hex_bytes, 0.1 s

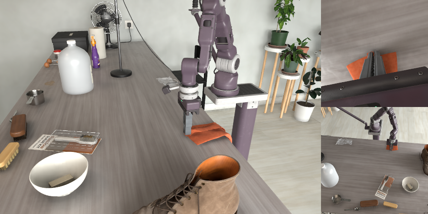R 102 495 800, 2 100 0, -21 0 98, 3. Camera 510, 0 44 90, 100 0 0

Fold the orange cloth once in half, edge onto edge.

8D68007FD800800800F30
